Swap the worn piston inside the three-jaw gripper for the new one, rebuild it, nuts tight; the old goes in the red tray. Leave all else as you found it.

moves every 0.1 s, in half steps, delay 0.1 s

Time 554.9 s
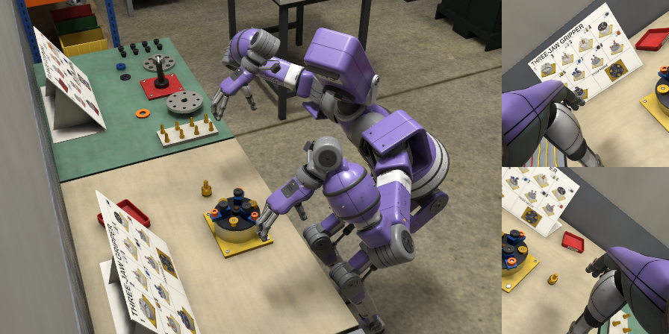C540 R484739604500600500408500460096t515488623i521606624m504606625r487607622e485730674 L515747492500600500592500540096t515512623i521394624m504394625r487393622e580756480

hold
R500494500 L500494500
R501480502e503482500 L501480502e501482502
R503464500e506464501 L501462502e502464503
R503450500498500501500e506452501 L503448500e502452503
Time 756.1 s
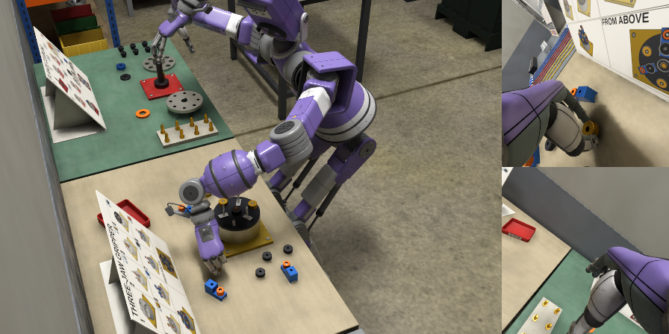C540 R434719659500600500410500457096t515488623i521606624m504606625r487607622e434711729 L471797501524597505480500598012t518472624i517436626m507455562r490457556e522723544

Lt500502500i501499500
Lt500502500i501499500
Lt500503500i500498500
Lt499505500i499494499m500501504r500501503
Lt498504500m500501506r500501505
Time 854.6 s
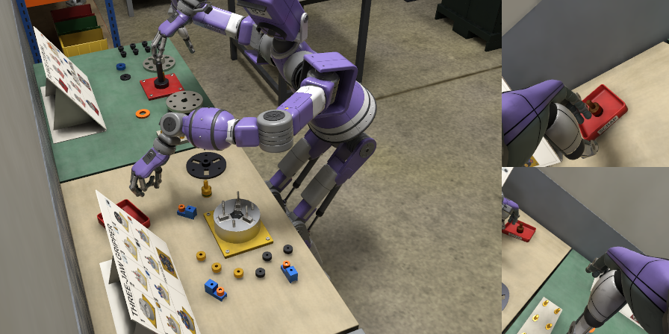C540 R434719659500600500410500457096t515488623i521606624m504606625r487607622e435711729 L422775560499600499584502554036t515479624i524428626m506428625r490459566e514718548

L604504551503524498500e579502471
L605506553503524498500e581500480
L602504552502522499500e576504484
L596502551500518497500e567508488
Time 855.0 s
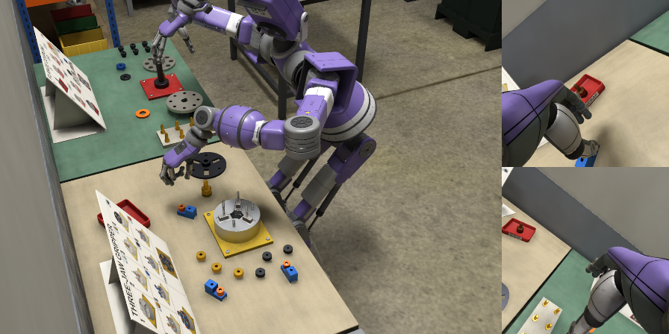C540 R434719659500600500410500457096t515488623i521606624m504606625r487607622e435711730 L443775570499600500592501539036t515479624i524428626m506428625r490459566e531718542

L575510540500512497500e549508492
L544522524500508497500
L519524511
L505514503
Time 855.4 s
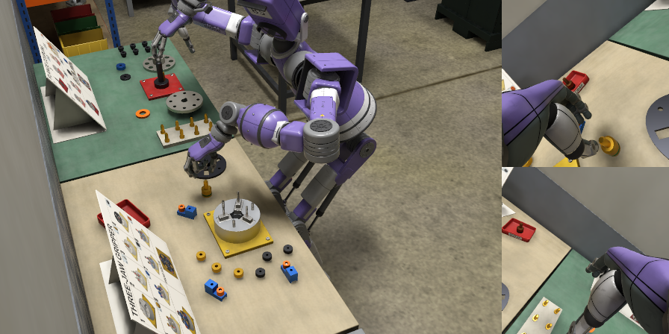C540 R434719659500600500410500457096t515488623i521606624m504606625r487607622e435711730 L458777579499600499595501530036t515479624i524428626m506428625r490459566e542720540

L501504502502500499500
hold
hold
L498514501
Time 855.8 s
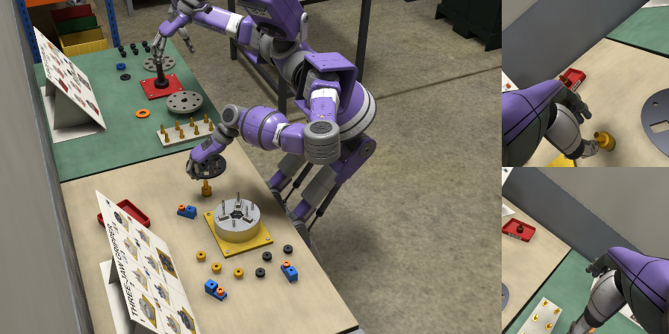C540 R434719659500600500410500457096t515488623i521606624m504606625r487607622e435711729 L459779579500600500595500530036t515479624i524428626m506428625r490459566e542721540

L500536503
L500546503
L500542500
L500528500
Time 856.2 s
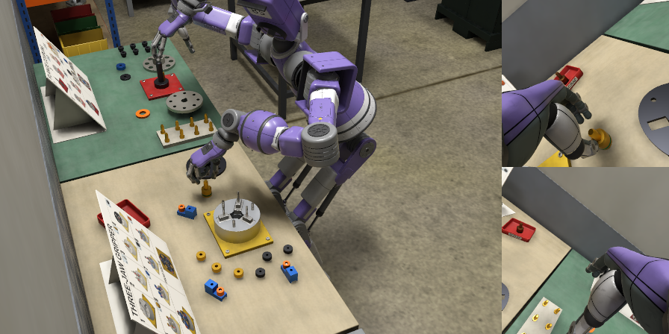C540 R434719659500600500410500457096t515488623i521606624m504606625r487607622e435711729 L459784579500600500595500530036t515479624i524428626m506428625r490459566e541723540

hold
hold
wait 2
Lt500497500i500504500m500503500
Lt500495500i500506500m500505500
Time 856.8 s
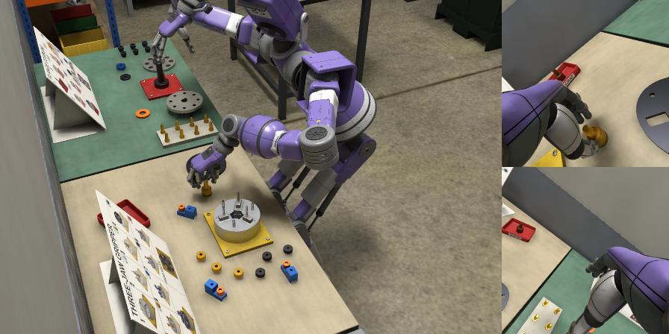C540 R434719659500600500410500457096t515488623i521606624m504606625r487607622e435711730 L459788579500600500595500530036t515479624i524428626m506428625r490459566e540725540

Li500506500m500505500
Lt500496500i500506500m500505500
Lt500496500i500506500m500505500
Lt500496500i500506500m500505500
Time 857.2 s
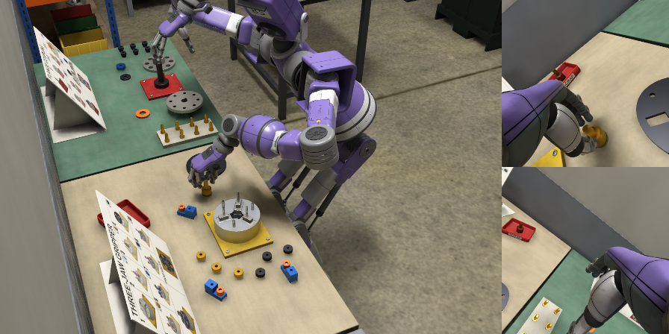C540 R434719659500600500410500457096t515488623i521606624m504606625r487607622e435711730 L459788579500600500595500530025t515474624i524435626m506433625r490459566e540725540

Lt500496500i500507500m500505500
Lt500496500i500507500m500505500
Lt500496500i500507499m500505500
Lt500496500i500507499m500505500
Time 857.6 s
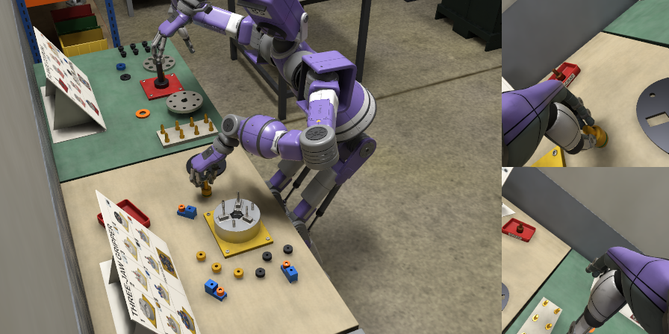C540 R434719659500600500410500457096t515488623i521606624m504606625r487607622e435711730 L459788579500600500595500530013t515469624i524443626m506440625r490459566e540725540

Lt500496500i500502499m500505500
Lt500501500m500505500
Lt500495499i499503499m500502499
Lt501489496i498506498m499504497r500500498
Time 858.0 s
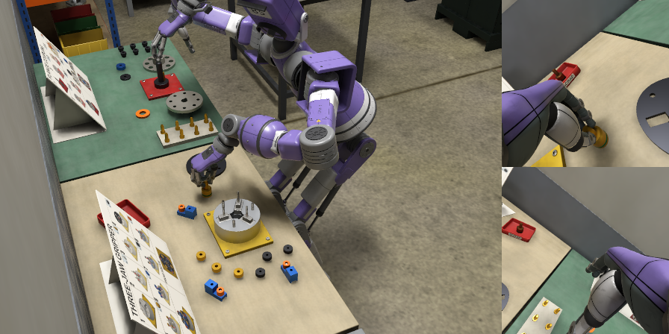C540 R434719659500600500410500457096t515488623i521606624m504606625r487607622e435711730 L459788579500600500595500530008t515467625i524446625m507444626r490459566e540725540

Lt501487496i498506498r500500497
Lt501488496i498507498m500505497
Lt501489497r500500497
Lm500506498r500500497
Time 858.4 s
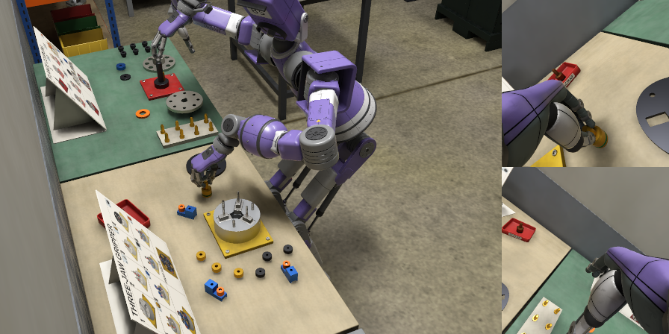C540 R434719659500600500410500457096t515488623i521606624m504606625r487607622e435711730 L459788579500600500595500530006t515466624i524446626m506444625r490459563e540725540

hold
L500496500r500499497
L502486499
L503468500500498500500
